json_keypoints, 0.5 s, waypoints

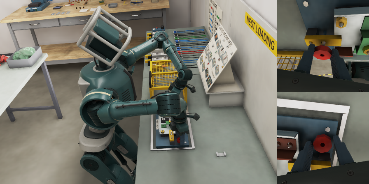R 376 -64 35, 0 0 -100, 38 -92 0, 41. L 323 216 84, -44 12 -89, -26 -97 0, 32. Base. Camera 381 -1114 986, -15 84 -52, 99 11 -11
{"right": {"points": [375.9, -63.9, 155.1, 364.0, -35.2, 35.2, 387.3, -92.0, 35.0]}, "left": {"points": [375.9, 202.0, 190.8, 316.6, 191.1, 83.8, 330.1, 241.8, 84.0]}, "base": [0.0, 0.0, 0.000]}

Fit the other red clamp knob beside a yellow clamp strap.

{"right": {"points": [375.9, -63.9, 157.1, 371.6, -53.7, 37.1, 379.7, -73.5, 37.0]}, "left": {"points": [376.0, 202.0, 191.2, 320.9, 206.7, 84.2, 326.0, 226.0, 84.2]}, "base": [0.3, 0.0, 0.000]}
